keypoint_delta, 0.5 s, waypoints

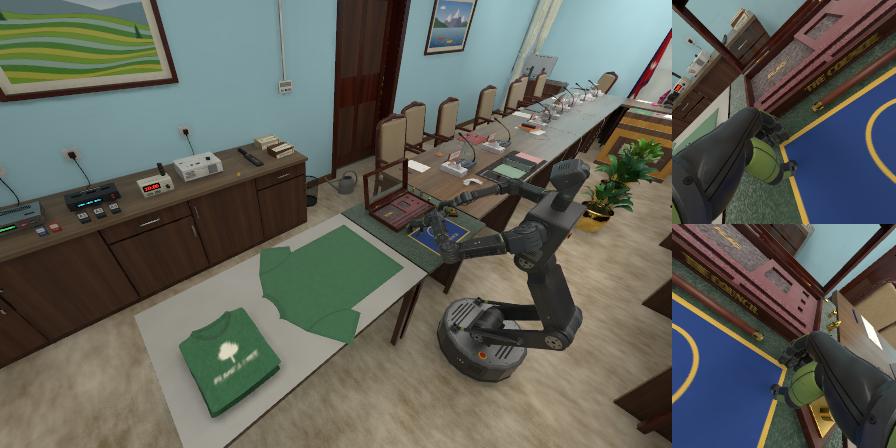R 778 1122 1563, -1 100 1, -66 -2 75, 34, tips 15 22 124, 21 71 126, 4 72 125, -12 72 122, -27 74 109. L 541 1121 1353, -1 100 1, 66 1 -75, 34, tips 15 -22 124, 21 -71 126, 4 -72 125, -12 -72 122, -27 -74 109. Base. Camera 1147, 2 62 79, 100 -4 0

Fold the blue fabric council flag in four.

R499510499503501496497501503t500499500i500500500m500500500r500500500l500500500 L500511499503499497497499504t500501501i500500500m500500500l500500500 B500500501
